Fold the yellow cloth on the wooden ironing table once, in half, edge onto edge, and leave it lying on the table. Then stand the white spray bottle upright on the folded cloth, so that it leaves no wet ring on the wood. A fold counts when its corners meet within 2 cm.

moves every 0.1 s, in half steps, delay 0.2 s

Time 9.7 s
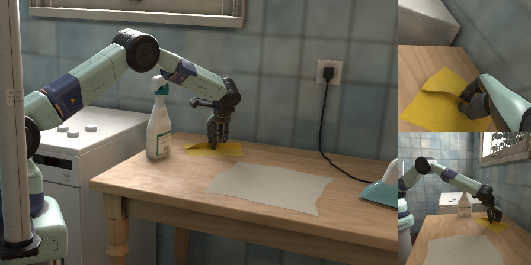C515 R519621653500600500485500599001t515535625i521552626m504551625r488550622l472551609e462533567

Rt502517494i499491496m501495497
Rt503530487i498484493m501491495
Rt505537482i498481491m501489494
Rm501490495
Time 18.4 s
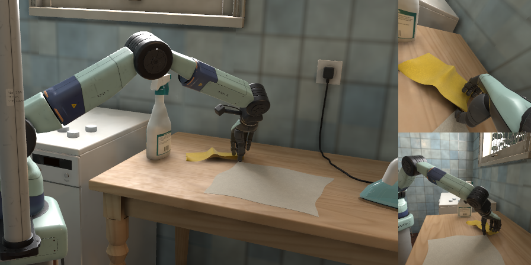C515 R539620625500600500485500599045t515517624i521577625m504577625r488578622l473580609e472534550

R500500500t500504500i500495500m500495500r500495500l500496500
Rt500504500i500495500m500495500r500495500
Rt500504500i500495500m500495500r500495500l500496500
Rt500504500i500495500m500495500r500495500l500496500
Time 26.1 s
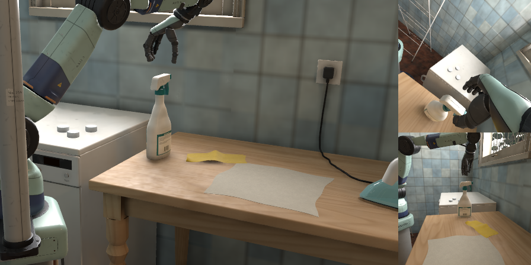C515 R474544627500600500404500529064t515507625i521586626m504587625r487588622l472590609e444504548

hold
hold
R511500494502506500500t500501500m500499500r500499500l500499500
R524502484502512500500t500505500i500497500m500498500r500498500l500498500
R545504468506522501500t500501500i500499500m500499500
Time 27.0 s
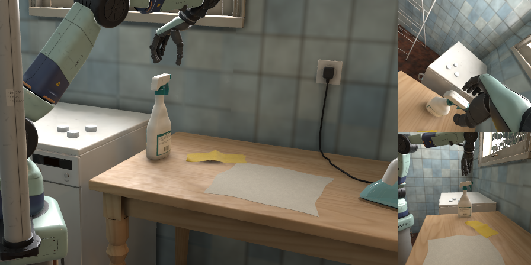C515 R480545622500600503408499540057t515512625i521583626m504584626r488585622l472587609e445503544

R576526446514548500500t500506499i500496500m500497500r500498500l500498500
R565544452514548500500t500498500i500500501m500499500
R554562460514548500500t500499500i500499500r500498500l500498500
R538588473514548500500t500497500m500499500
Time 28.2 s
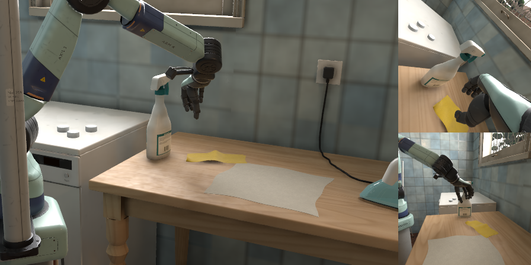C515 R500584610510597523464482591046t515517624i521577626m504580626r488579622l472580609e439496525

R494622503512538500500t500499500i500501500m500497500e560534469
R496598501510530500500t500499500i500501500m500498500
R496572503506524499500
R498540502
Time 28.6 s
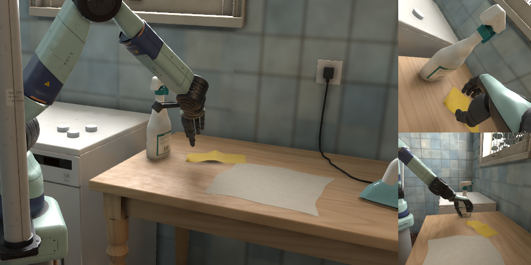C515 R500605610516595526486476596042t515519624i521576625m504577625r488577622l472579609e445499522

R498518502
hold
hold
hold
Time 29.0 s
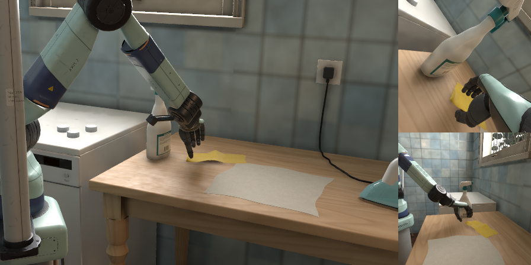C515 R500612611519595526493475597043t515518624i521576625m504577625r488577622l472579609e451503519

R506500501500496500500t500498500i500502500m500501500r500501500l500501500
R515498503496490501500t500495500i500505500m500505500r500505500l500504500
R527496505492480501500t500495500
R538494510486470500500t500495500i500505500m500505500r500505500l500505500
R548494510482464501500t500494500i500505500m500505500r500505500l500505500
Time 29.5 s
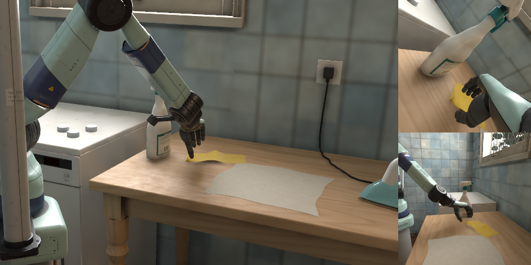C515 R501612611519595526492475596047t515516624i521578625m504578625r488579622l472581609e451503520

R555494511480458502500t500495500i500505500m500505500r500505500l500505500
R559494510480458502500t500493500i500507500m500507500r500507500l501504500
R559494510478456500500i500504500m500504500r500504500l501501500
R559494510478456500500t500492500i500507500m500507500r500507500l500506498
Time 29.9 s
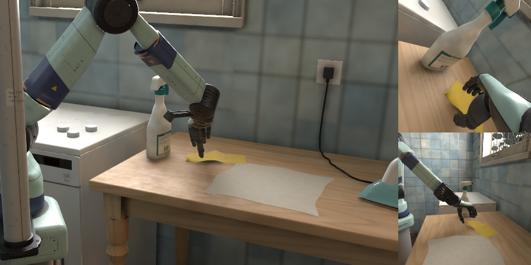C515 R507611612514597521474483595061t515509624i521585625m504585625r488586622l472588609e454506528

R559494510478456500500t500495500
R561494510478456502500t500492500i500508500m500508500r500508500l500508497
R559494510478456502500t500495500i500505500m500505500
R559494512478456500500t500492500i500505501m500508500r500508499l500506497
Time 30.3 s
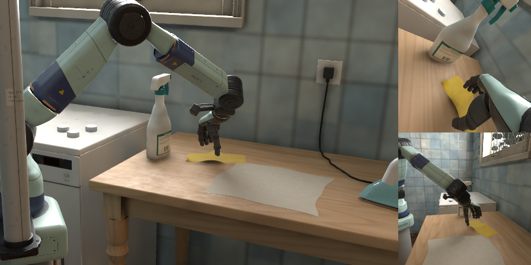C515 R517610613509599512451494587077t515501624i521593625m504593625r488593622l472594607e461514537

R557496510480458500500i500504500
R553500511480460500500t500494499i500506499m500507500r500507500l499506497
R544506508482464501500t500496499i500505499m500505500
R538520508486474500500
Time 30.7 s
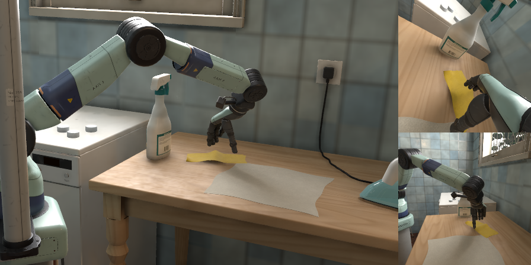C515 R526609615507600502431503572094t515492624i521601626m504602625r487602621l472600605e469527547

R532534507
R525544506
R519542503
R511530502
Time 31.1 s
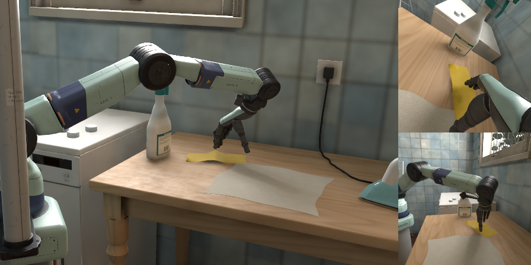C515 R533612616507600495420508560096t515488623i521604625m504606625r487607622l472604602e474543555

R506516501
hold
hold
hold
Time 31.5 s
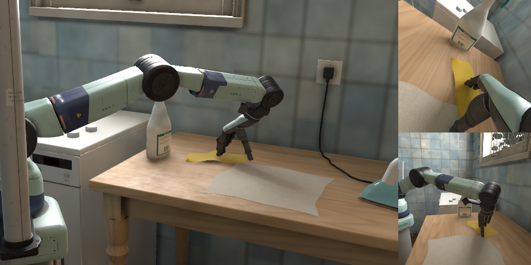C515 R535617616507600495420509559096t515488623i521604625m504606625r487607622l472604602e476549557

R500502500
R500506500
R500512500
R500512500
R500510500
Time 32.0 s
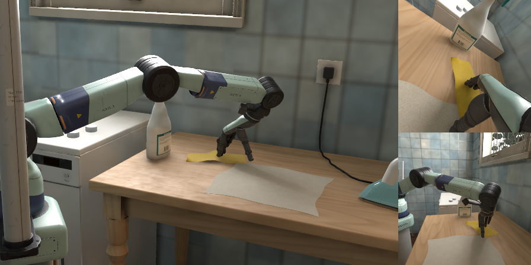C515 R535618616507600495420509559096t515488623i521604625m504606625r487607622l472604602e476549557

R497506507
R497504515
R493504530500498500500
R491504540
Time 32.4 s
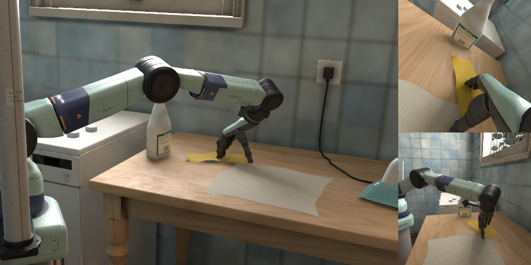C515 R535620617507600495420509559096t515488623i521604625m504606625r487607622l472604602e476550557

R486504549
R487506551
R483506556
R486506557
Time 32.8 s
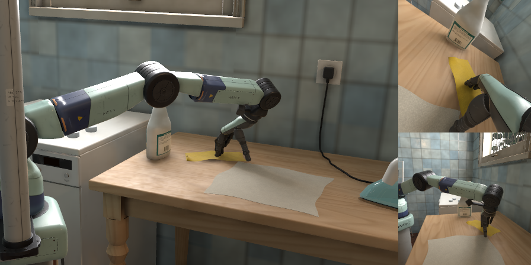C515 R534620623507600495419508559096t515488623i521604625m504606625r487607622l472604602e476554560

R486506557
R487506551m499502500
R487506543
R489506530
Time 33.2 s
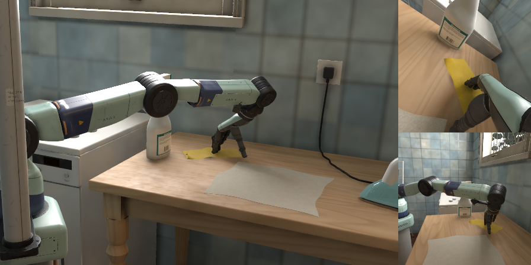C515 R531620632507600495419508559096t515488623i521604625m504605625r487607622l472604602e475562566

R493506519
hold
R499506504
Rm499502500
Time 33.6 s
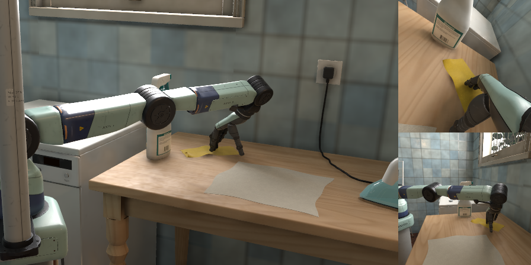C515 R530620636507600496419508559096t515488623i521604625m504606625r487607622l472604602e473572571

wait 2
R500496500m500502500
R498486498e499474496
R491480497498502500500m500502500
R483478493500504500500m501500500
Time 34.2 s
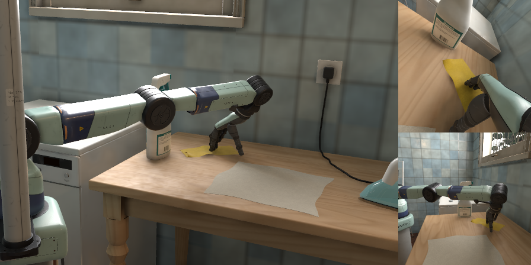C515 R529620637507600496419508559096t515488623i521604625m504607625r487607622l472604602e473572572

R474486488500506500500m500499500
R469498485
R469508487500504500500m500499500
R480512491
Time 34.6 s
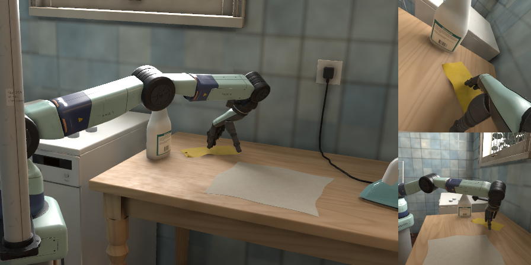C515 R527617635507600495421508560096t515488623i521604625m504607625r487607622l472604602e472558568

R491510495500502500500
R498508498
hold
hold
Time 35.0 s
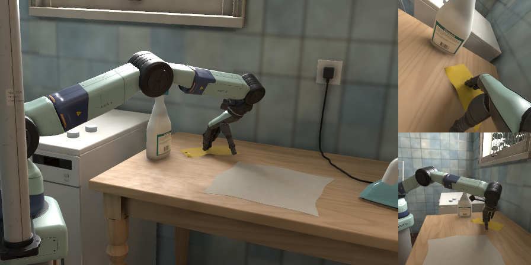C515 R524619634507600495422508561096t515488623i521604625m504607625r487607622l472604602e471548565

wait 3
R500504500
R500508500
hold
R499506504
R494504513500498500500
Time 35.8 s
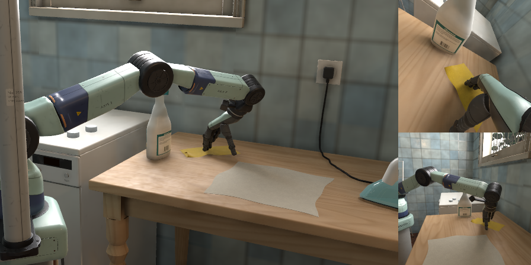C515 R524619634507600495422508562096t515488623i521604625m504607625r487607622l472604602e471548565

R486504525
R480504538500496500500
R475506545
R472506550498496498500
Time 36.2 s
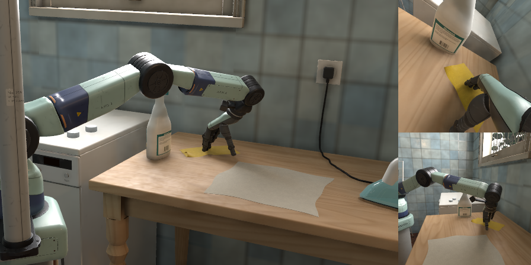C515 R523620636506600495421508561096t515488623i521604625m504606625r487607622l472604602e471549566

R471506552498496498500
R468506550498496498500
R464508547500496500500m499502501
R459508544500496498500
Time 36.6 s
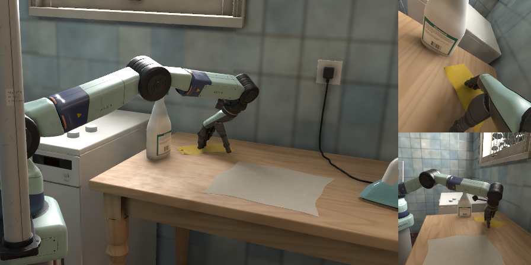C515 R519620643507600495420508559096t515488623i521604625m504605625r487607622l472604602e469552570

R456508540498496498500
R451508535498496498500m500504500
R450508529498496498500
R445508524498496498500m500505500
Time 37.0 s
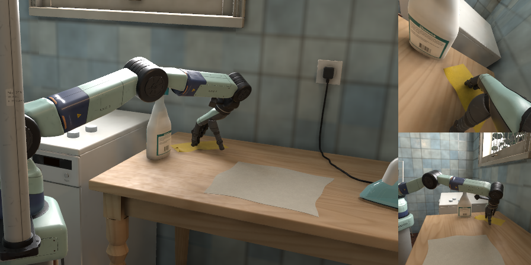C515 R513620650507600496419508558096t515488623i521604625m503604626r487607622l472604602e467553574

R445508520498496498500m501504500
R442508518498496498500m501504500
R450508515498496498500
R465508510
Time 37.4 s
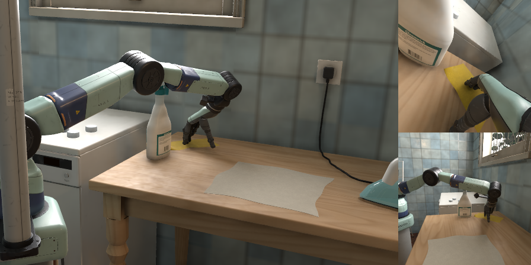C515 R505620655507600496418508556096t515488623i521604625m503606625r487607622l472604602e464548575

hold
Rm501502500
hold
hold
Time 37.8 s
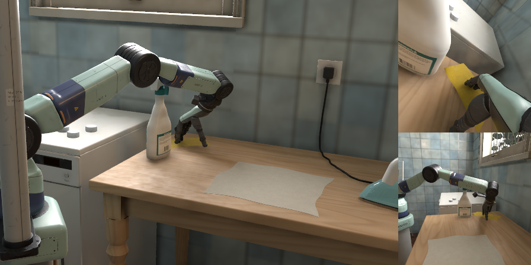C515 R499620657507600497417508555096t515488623i521604625m503607625r487607622l472604602e461544575

Rm501501500
R490506502
R481504505m502501500
R470504511
R460504515
R456506518m500500501
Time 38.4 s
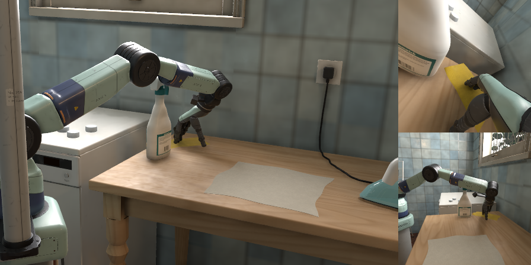C515 R498620657507600497417508555096t515488623i521604625m504607625r487607622l472604602e461543575

R454506518
R460506515
R466508512m500502500
R475508508
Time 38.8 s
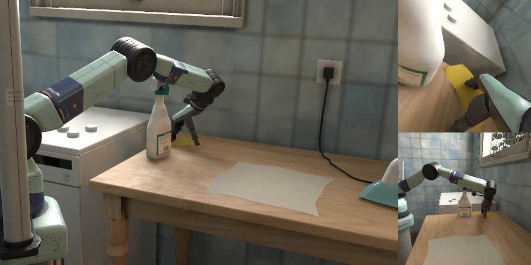C515 R492620660507600496417508555096t515488623i521604625m505605626r487607622l472604602e458540576

R481506505m500503500
hold
Rm500503500
hold
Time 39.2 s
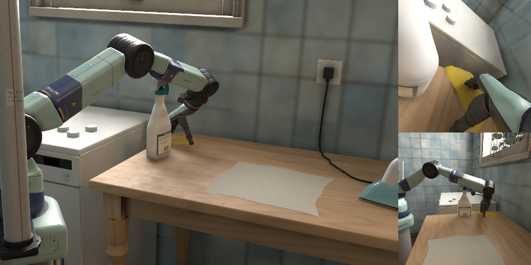C515 R487620661507600497417508555096t515488623i521604625m504605626r487607622l472604602e457538577

hold
hold
Rm500503499
hold
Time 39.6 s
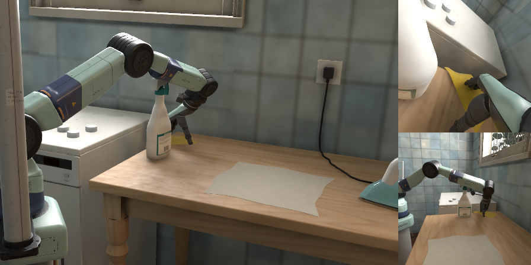C515 R486620661507600496417508555096t515488623i521604625m504606626r487607622l472604602e456537577

hold
Rm500501500
hold
Rm500500501
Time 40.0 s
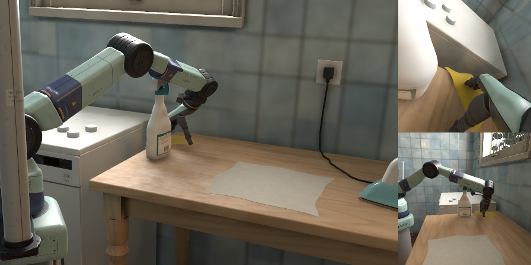C515 R486620661507600496417508555096t515488623i521604625m504608625r487607622l472604602e456537577

hold
Rm500500501
hold
Rm500499500
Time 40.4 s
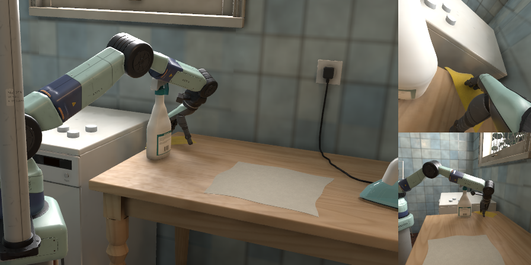C515 R486620661507600496417508555096t515488623i521604625m504608625r487607622l472604602e456537577

hold
hold
R506504497
R513502496
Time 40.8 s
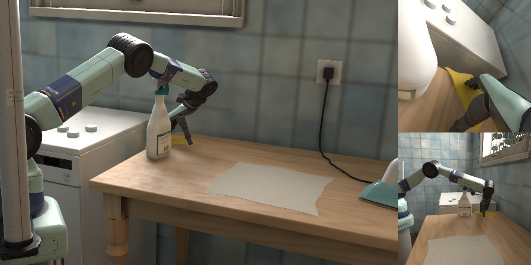C515 R486620662507600496417508555096t515488623i521604625m504607625r487607622l472604602e456537577

R525502492m501499501
R534502488m501497501
R542502484
R546502482498502500500
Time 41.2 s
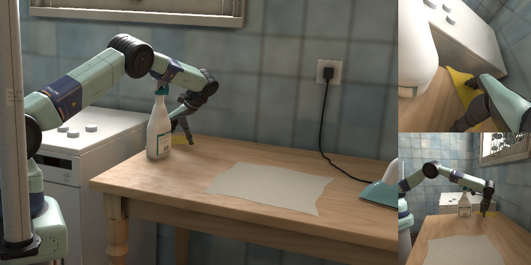C515 R488620661507600496417508555096t515488623i521604625m504609625r487607622l472604602e457538577

R548502481498504498500m499496501
R545500480498508498500
R543500480500510498500m499496501
R545500478500512498500
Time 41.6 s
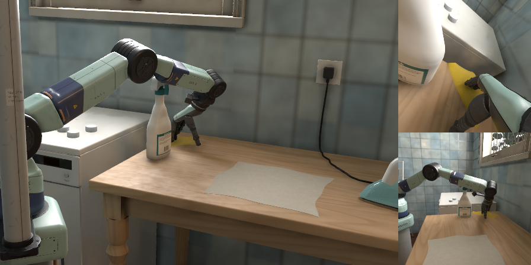C515 R494620659507600496417508555096t515488623i521604625m505607625r487607622l472604602e460542576

R545500478500512500500
R545500478498512500500
R543500480498510500500
R543500480500510500500m500499500
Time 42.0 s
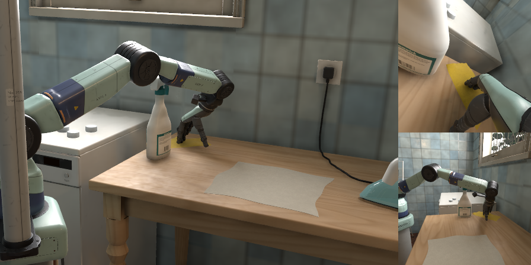C515 R501619655507600495420508560096t515488623i521604625m504605626r487607622l472604602e462543574

R539500481500510498500m499500500
R534500484500510498500m500501500
R523500490
R515500493500504500500
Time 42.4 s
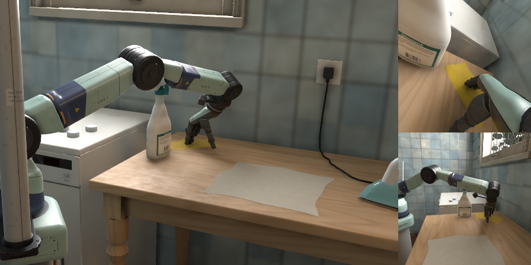C515 R508619652506600495424508564096t515488623i521604625m504604626r487607622l472604602e465545573

R510502496m500500499
Rm500500499
hold
R500500500m500501500
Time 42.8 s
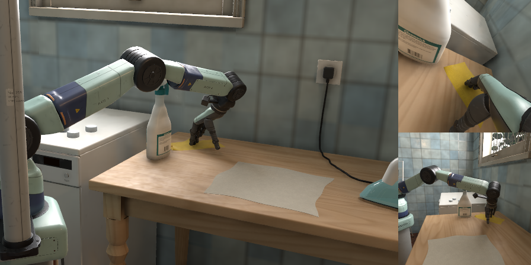C515 R511619650506600494426509567096t515488623i521604625m504606626r487607622l472604602e465546572

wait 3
R500484500t501501500m500499500r500499500
R500466500i500501500r500496500l500498501
R502444498500504500500t500507502i500496501m500496500r500491500l501494503
R504430497500508500500t500504501i500497500m500495500r500496500l500498501
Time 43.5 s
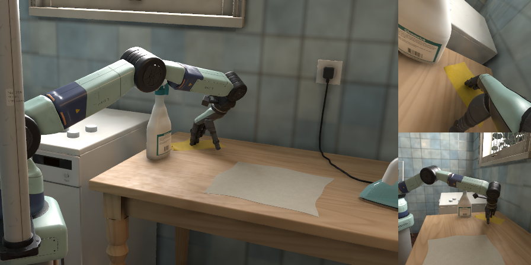C515 R512619650506600494426508567096t515488623i521604625m504606625r487607622l472604602e466546572

R511416492502520502500t500508502i500498501m500498501r500497500l500497502
R518406489505530503500t500503500i500497500m500495500l500501500
R525396483507540505500t500505501i500497501m500498500l500498501
R527392483507544507500t500502500i500497500m500497500r500497500l500498501
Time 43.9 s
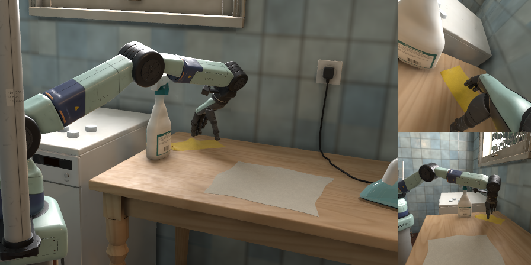C515 R512609650506600494429508570092t515494625i521601625m504602625r487600622l472600604e464541570

R525394481507544507500i500501500l500497501
R524404484507540505500t500510501i500496501m500496500r500497500
R518424487507532503500t500501499i500497499m500496500
R515446491504524501500i500498499
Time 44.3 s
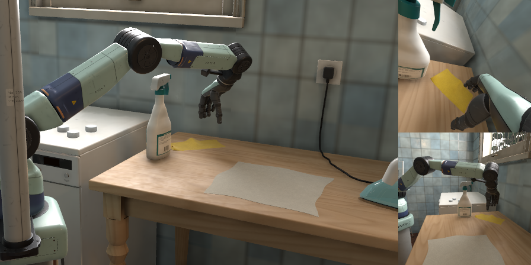C515 R516592647502600497447503584084t515498625i521598626m504599625r488597622l472596606e463532564

R507468495502514502500i500500499
Rm500499500
hold
hold
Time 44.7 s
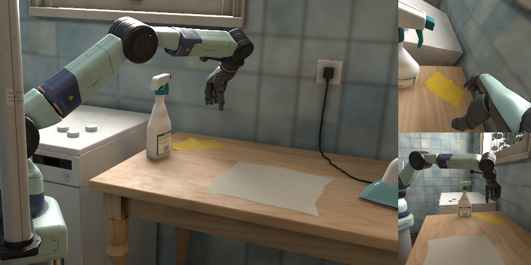C515 R519582646500600500460500592080t515500624i521595625m504595625r488595622l473593608e461526560

hold
R496486499500498500500i500499500m500499500r500499500l499502499
R489468496502494500500t500502500i500501500m500500499r500497500l499501500
R481440493504490497500t500506501i500498500m500499500
R472418489504486497500t500504500i500496500m500496500r500497500l500501500
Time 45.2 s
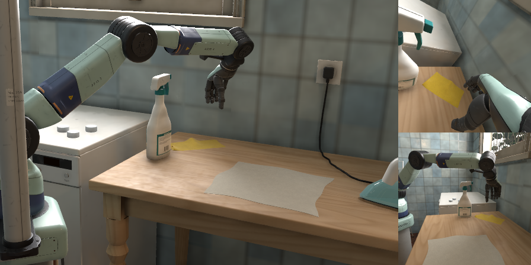C515 R519580645500600500461500592079t515500624i521594625m504594625r488595622l473592608e461525560

R465396486503482495500t500507500i500497500m500498500r500498500l500499500
R458384483503480495500t500502500i500496500m500496500r500496500l500497501
R452378480505478495500t500504500m500498500l500498501
R445382477505476495500t500510500i500494500m500496500r500497500l500498501
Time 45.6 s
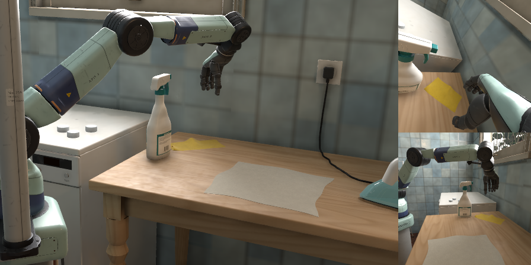C515 R514567644502600502454499589070t515506624i521591625m504591625r488591622l472592608e458521558

R434396473504472497500t500501500i500499500m500499500
R424416471502468498500t500497500i500499500m500498500
R415442468498462500500
R409464465494458503500
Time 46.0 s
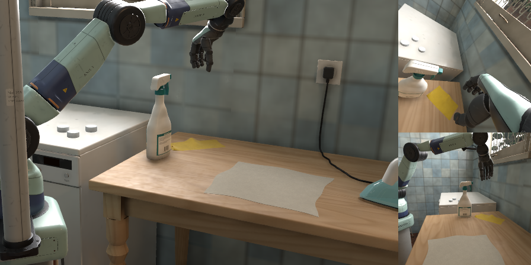C515 R505548640504600505442498581061t515511625i521587626m504588625r488588622l472590609e453514555

R404484462492454503500
R400498461492454503500
R402504462492456503500
R411506467492460503500
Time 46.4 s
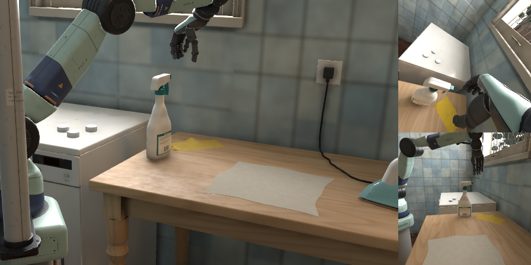C515 R490542635503600504424499565064t515507625i521587625m504587625r488588622l472590609e447508551

R428506474494468503500
R448504481496478503500
R470502489498488502500
R485502495498494502500
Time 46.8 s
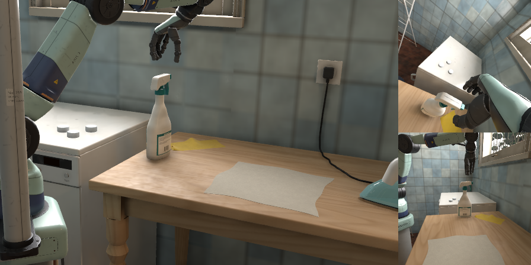C515 R476543629501600501412500548064t515507625i521587625m504587625r488588622l472590609e441502548

hold
hold
R500500500
hold
